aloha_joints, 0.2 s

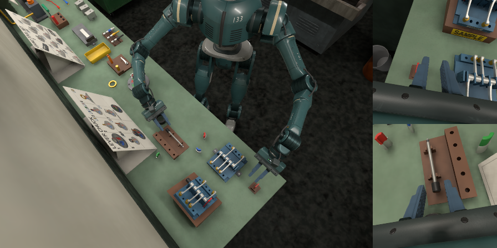R joints 49 40 -45 86 -101 65 -32, 577 -158 55, 33 58 -74, 87 -50 0, 34. L joints 62 39 -45 60 -104 55 -24, 707 303 106, 65 -37 -67, -50 -87 0, 22. Torso joints 435. Base. Camera 977 170 1062, -39 -20 -90, -32 94 -7
[1.077, 0.679, -0.786, 1.049, -1.816, 0.962, -0.426, 0.20, 0.857, 0.695, -0.786, 1.508, -1.756, 1.139, -0.556, 0.31, 0.435, 0.000, 0.000, 0.000]

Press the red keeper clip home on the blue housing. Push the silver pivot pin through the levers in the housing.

[1.067, 0.677, -0.746, 0.939, -1.737, 0.931, -0.582, 0.20, 0.857, 0.695, -0.786, 1.507, -1.755, 1.139, -0.557, 0.31, 0.435, 0.000, 0.000, 0.000]
